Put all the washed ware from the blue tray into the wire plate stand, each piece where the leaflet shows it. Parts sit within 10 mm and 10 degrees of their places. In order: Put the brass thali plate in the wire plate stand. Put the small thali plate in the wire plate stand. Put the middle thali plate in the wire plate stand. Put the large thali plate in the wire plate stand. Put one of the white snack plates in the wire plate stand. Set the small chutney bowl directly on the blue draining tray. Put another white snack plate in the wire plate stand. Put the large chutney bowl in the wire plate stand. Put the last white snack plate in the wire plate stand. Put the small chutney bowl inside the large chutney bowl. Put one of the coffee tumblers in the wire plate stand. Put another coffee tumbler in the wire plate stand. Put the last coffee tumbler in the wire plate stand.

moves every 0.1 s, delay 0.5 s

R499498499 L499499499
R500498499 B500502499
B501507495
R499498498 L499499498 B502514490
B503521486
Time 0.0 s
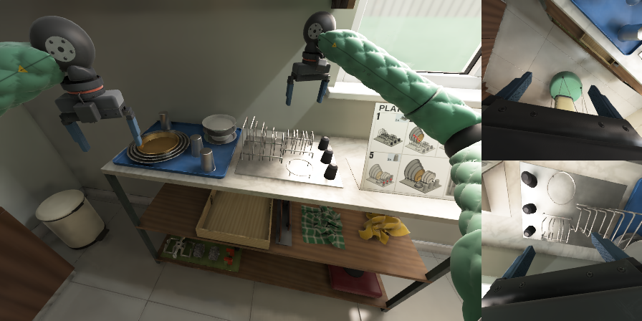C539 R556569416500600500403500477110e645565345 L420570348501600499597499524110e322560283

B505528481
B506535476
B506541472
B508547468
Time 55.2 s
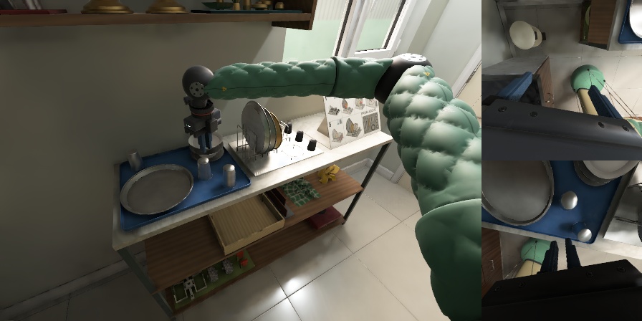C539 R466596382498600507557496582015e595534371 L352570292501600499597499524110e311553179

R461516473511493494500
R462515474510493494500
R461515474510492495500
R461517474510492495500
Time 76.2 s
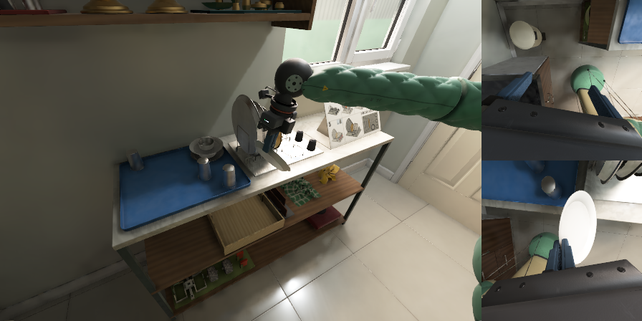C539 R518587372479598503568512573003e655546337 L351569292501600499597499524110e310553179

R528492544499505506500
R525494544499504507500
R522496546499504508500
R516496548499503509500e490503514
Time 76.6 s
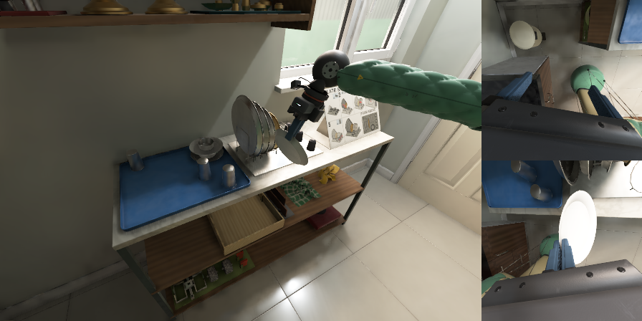C539 R538582384463593497570530565003e667550323 L351570293501600499597499524110e310553179

R509496549499502511500e486503520 Le499502506
R498499550498500512500e479505527
R490502550498499513500
R485504545499498512500
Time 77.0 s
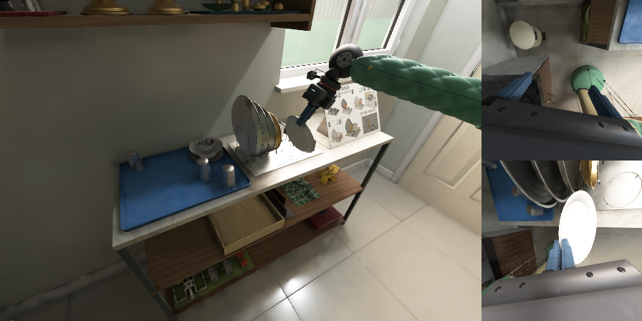C539 R548580401456590497571537560003e669552321 L351570293501600499597499524110e310553179

R486508538499499509500
R490509526500499505500
R494507517501500503500
R498503508
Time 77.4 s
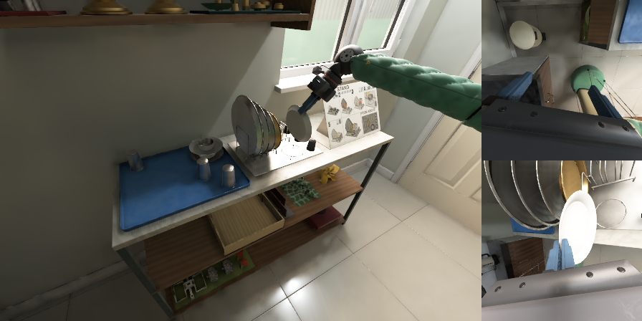C539 R553578425441580495565551556003e664553328 L351570293501600499597499524110e310553179

hold
R500498499500500500500
hold
R500500500
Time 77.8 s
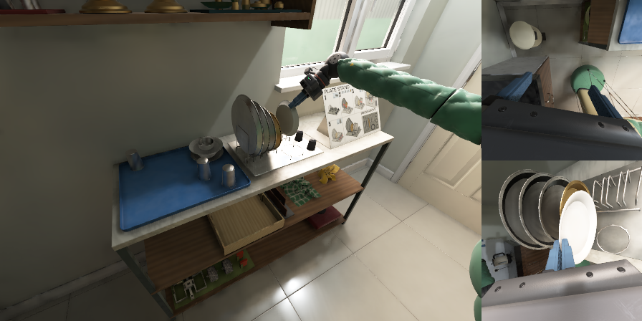C539 R548581441431571492556561556003e654557338 L351570292501600499597499524110e310553178

R498503503500500501500
R495506506
R494509509
R494510512
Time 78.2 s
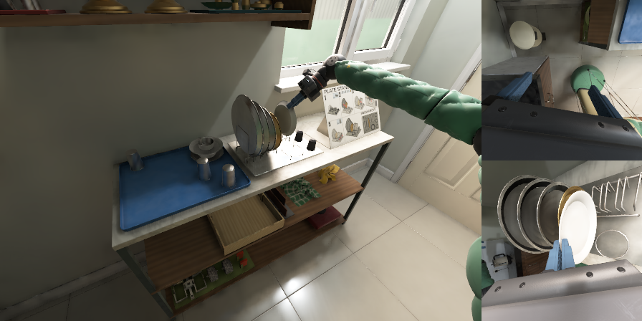C539 R547583444430571493556561556003e653558339 L351569292501600499597499524110e310553179

R494510513
R493510513
R491512517
R490514521e475505520
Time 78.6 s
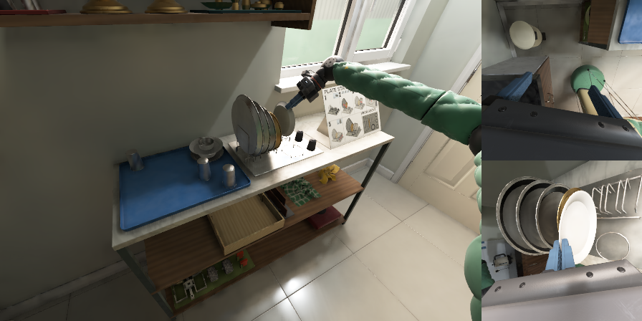C539 R546584446429570492555562556003e651559341 L351569292501600499597499524110e310553179

R489516522e473505521
R490515519500501500500
R494512512
R497507506
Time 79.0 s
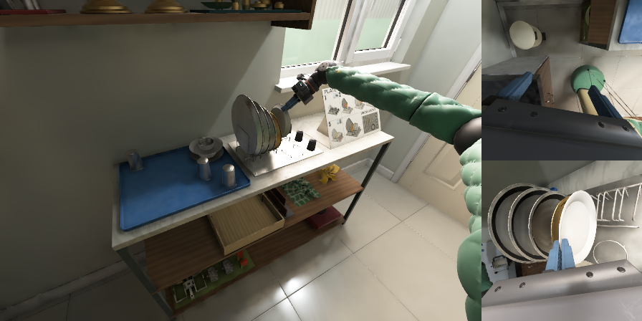C539 R543589451429570492555562556003e646561345 L351570292501600499597499524110e310553179

R500507503
R501507502
R500504501
hold
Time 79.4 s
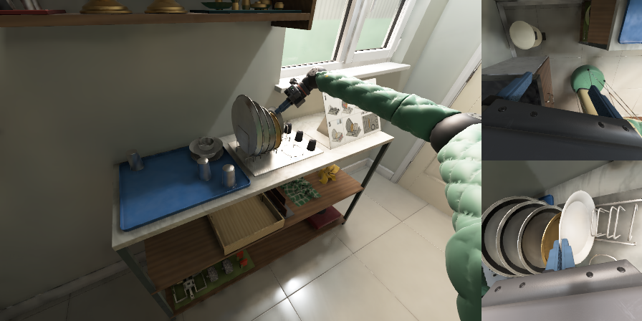C539 R538597461429570492555562556003e638563352 L351570292501600499597499524110e310553178

hold
hold
hold
Re495492504
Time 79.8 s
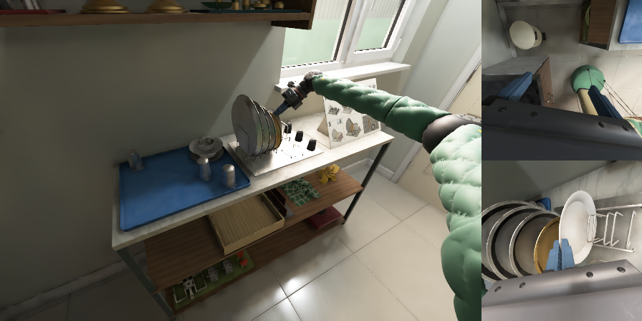C539 R537600463429570493555562556003e636565353 L351570292501600499597499524110e310553178

Re495480505
Re494478505 Le498500507
Re492478506
Re491478506
Re490472506
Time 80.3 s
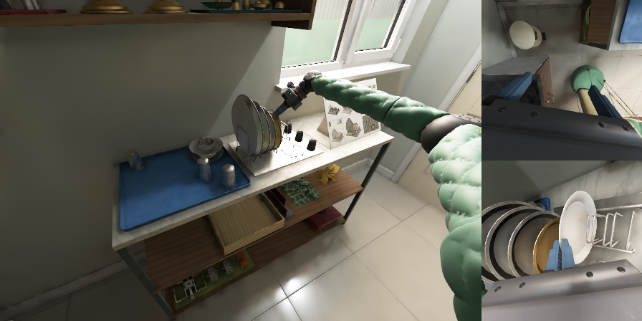C539 R536601463429570492556562556003e635565354 L351570292501600499597499524110e310553178

Re490461505
Re488468506
Re487478507
Re486479507
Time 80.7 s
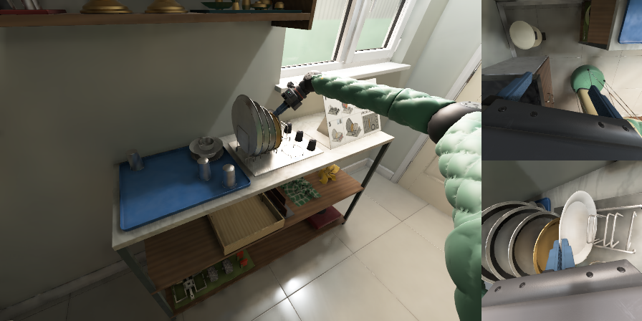C539 R536601463429570493555562556003e635557354 L351570292501600499597499524110e310553179

Re486481507
Re484478507
Re483478507
hold
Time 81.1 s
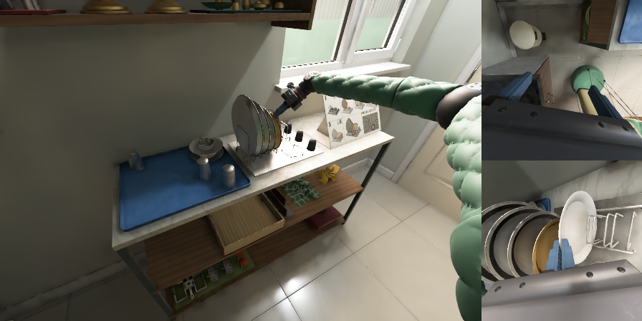C539 R536601463429570493555562556003e634544354 L351570292501600499597499524110e310553178

hold
hold
R502499499500500500514
R501499499500500500510
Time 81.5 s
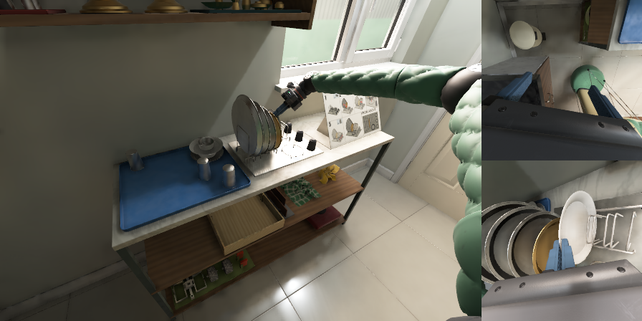C539 R536601463429570493555562556003e631534354 L351570292501600499597499524110e310553178

R501499499
hold
hold
R507493499
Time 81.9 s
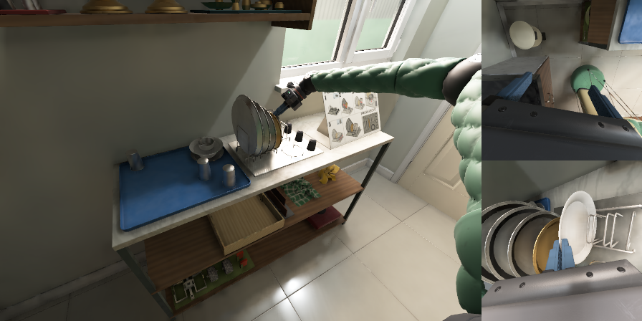C539 R536601463429570493555562556003e630530355 L351570292501600499597499524110e310553178

R514485499e502505500
R513475490500498498500e506500496
R506470477500495495500e506488493
R498464467500493494500e504477491
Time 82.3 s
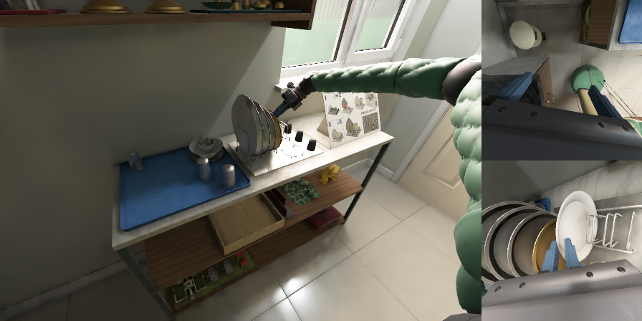C539 R536601463429570493555562556013e629531355 L351570292501600499597499524110e310553178

R493463460500492493500
R490465457501492492500
R488467456501492491516e506486491
R483471456501492492500
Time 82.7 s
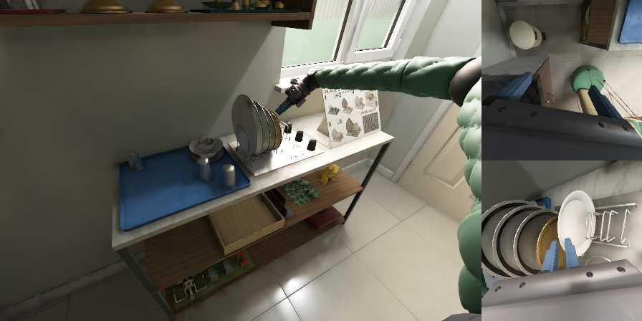C539 R540596462430571492556561556013e633530352 L351570292501600499597499524110e310553178

R480476458501492492500
R475479458502492492500
R470481459502493493500
R468485461502493493500e483478503
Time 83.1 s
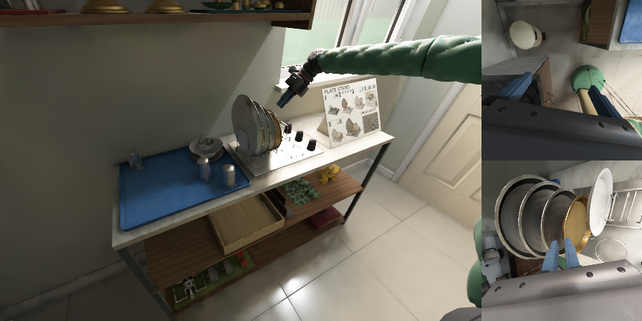C539 R537581446439578486555555563013e638519346 L351570292501600499597499524110e310553178

R467490463503492493500e478477505
R463496466504491492500e472479510
R459502470504491492500e464480515
R458510481505491492500
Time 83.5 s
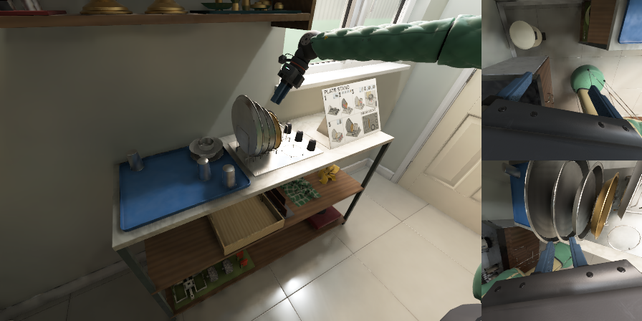C539 R528571428451585482554546571029e639512341 L351570292501600499597499524110e310553179

R459518491505491492500
R460525501505491492500
R462528509505492493500e445498527
R462531514506491494500e443503527
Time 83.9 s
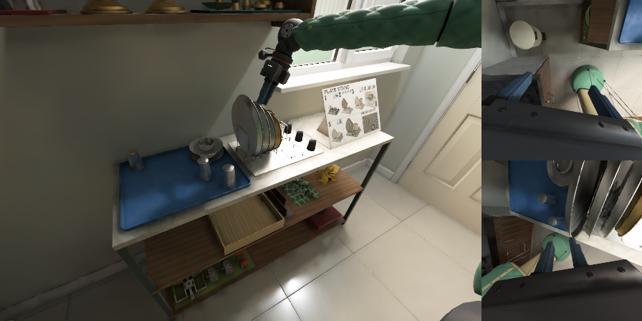C539 R515567413462590481551538577029e633501342 L351570292501600499597499524110e310553179

R465531519506491495500e445509526
R467532524505491495500e444515526
R470530528505492495500e445518524
R471529531505492496500e446522522
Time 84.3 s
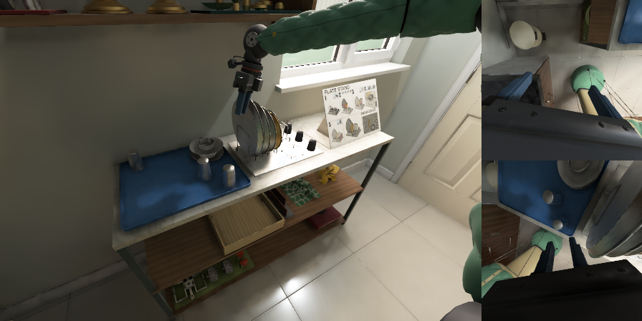C539 R497573407476596483543526586029e615496350 L351570292501600499597499524110e310553179

R472527534505492496500e447524520
R474528535505492496500e447528519
R476530533505492497500e451530516
R479531528505493498500e456531514
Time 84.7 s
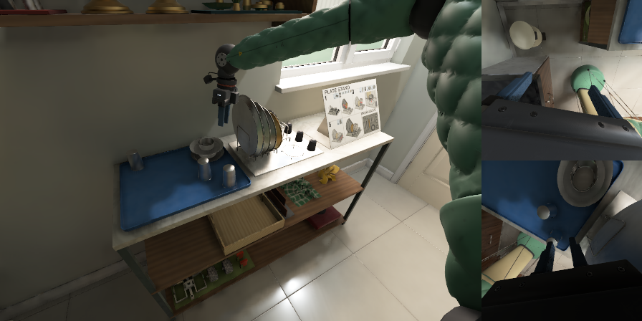C539 R479589415488599489532514594029e593498360 L352570292501600499597499524110e311553179

R483528523504495499500e463529511
R489524516503497499500
R495519509502498499500
R499512504
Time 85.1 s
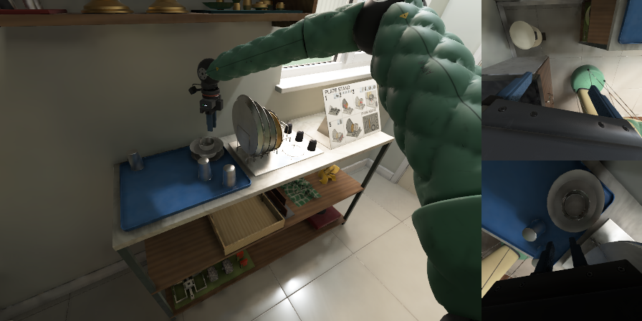C539 R466602429496600494521507598029e572506367 L352570292501600499597499524110e311553179

hold
hold
R502506498
R503514498
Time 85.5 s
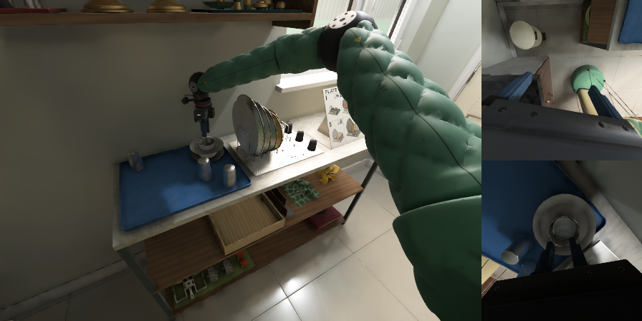C539 R458615439499600498513502599029e559515371 L352570292501600499597499524110e311553179

R503517498
R502515499
R502514499
R501512498501500500512
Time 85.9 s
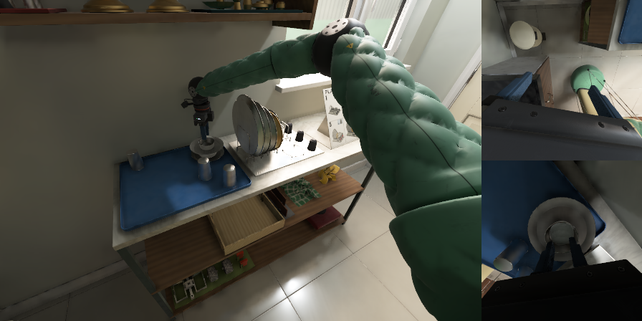C539 R457618440500600499512501599029e557518372 L352569292501600499597499524110e311553179

R501506498
hold
hold
R501498500
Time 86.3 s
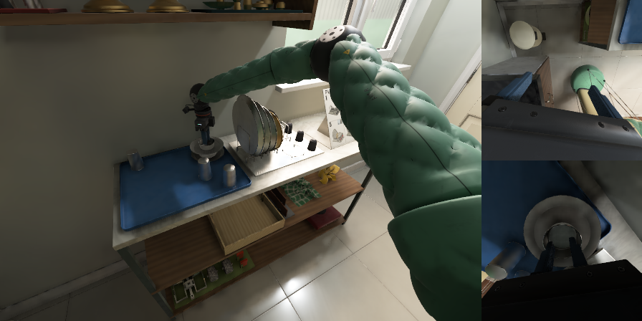C539 R457625440500600499512501599029e557521373 L352570292501600499597499524110e311553179

R501492500
R501485500
R502480500
R502479499e494496499
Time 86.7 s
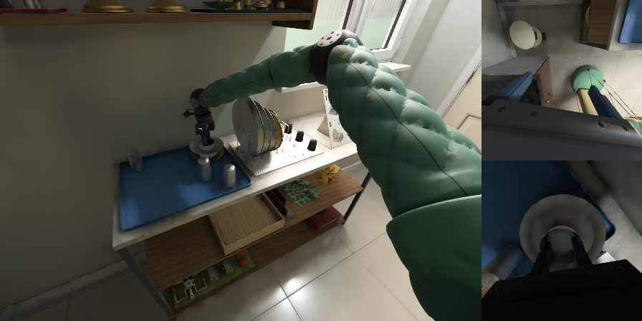C539 R457629439500600500512500599038e557523373 L352570292501600499597499524110e311553179

R502481499e493496499
R501487499
R501494499
hold
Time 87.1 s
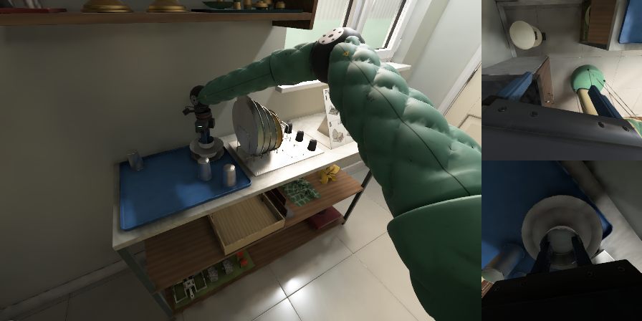C539 R457625440500600500512500599038e557522373 L352570292501600499597499524110e311553179

hold
hold
R496490496
R489485492
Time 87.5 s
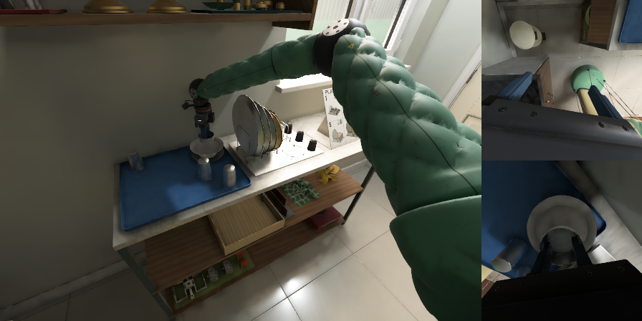C539 R458619440500600500512500599038e558518372 L352570292501600499597499524110e311553179

R477491486
R466501480
R459505477e461510500
R456505476499500501500e458510499
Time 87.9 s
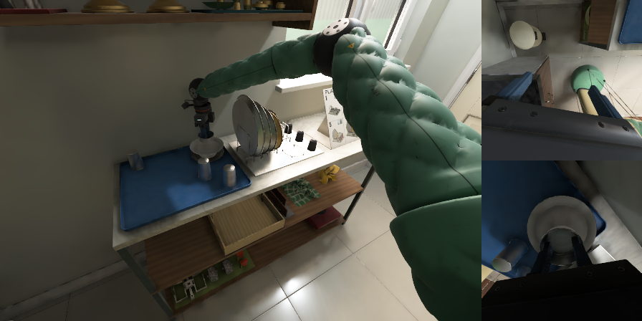C539 R457619439500600500512500599038e558518372 L352570292501600499597499524110e311553179

R456509477
R460516478
R474527485
R487535493501500500500
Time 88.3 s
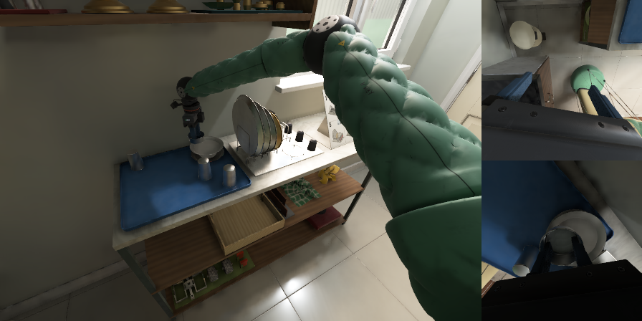C539 R445617433500600500512500599038e551516371 L352570292501600499597499524110e311553179

R496531498
R498522498
R500509498
R501502498
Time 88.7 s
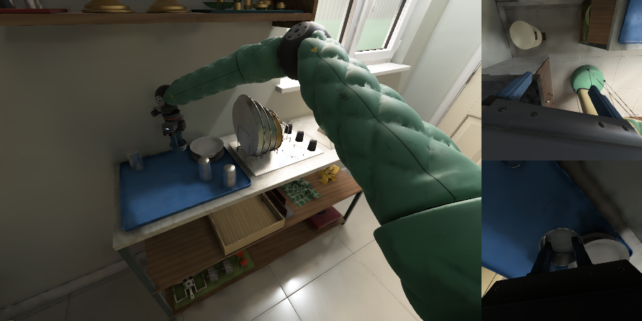C539 R429622425500600499512501599038e537519370 L352570292501600499597499524110e311553179

hold
hold
hold
R500502498
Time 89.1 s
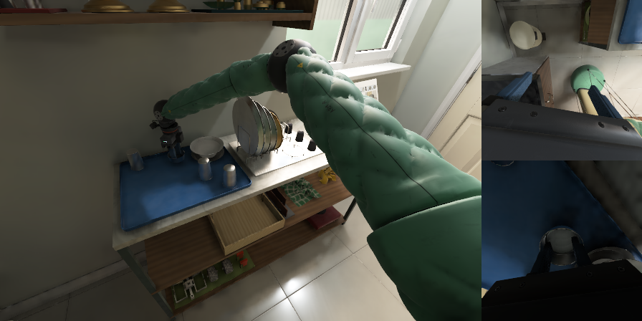C539 R425635423500600500512500599038e532527371 L353570292501600499597499524110e311553179

R500506497
R501508497e489511500
R502508498
hold
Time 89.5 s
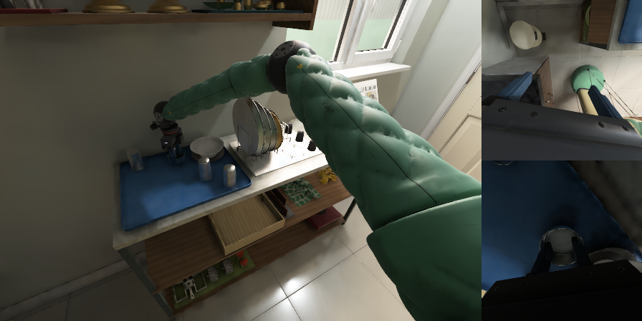C539 R425636423500600500512500599038e532528371 L353570292501600499597499524110e311553179

R502501499
hold
hold
hold
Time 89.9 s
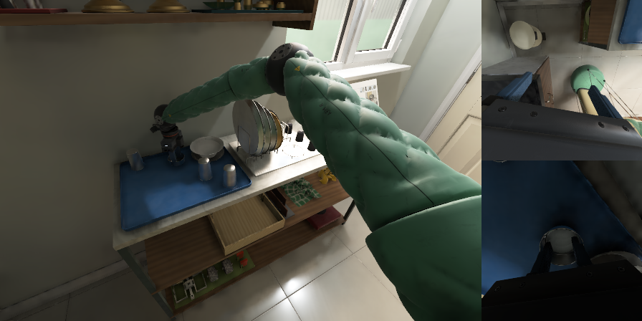C539 R425639422500600500512500599038e531529371 L353570292501600499597499524110e311553179

R501498499500500500490
hold
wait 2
R501496499
R501487500
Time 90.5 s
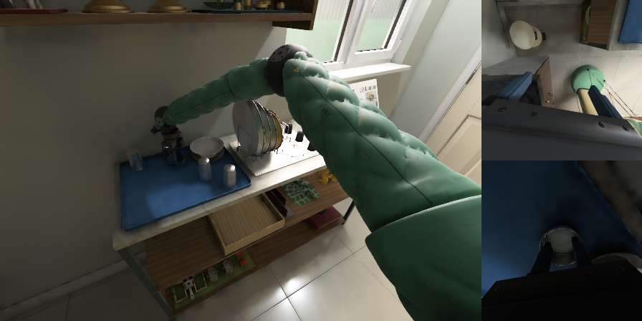C539 R425640422500600500512500599038e531529371 L353570292501600499597499524110e311553179

R502478500501500500487
R505474499505502500500
R508475497509504499500
R511480497512507497500e497478493
R512486497515508496500e496486495
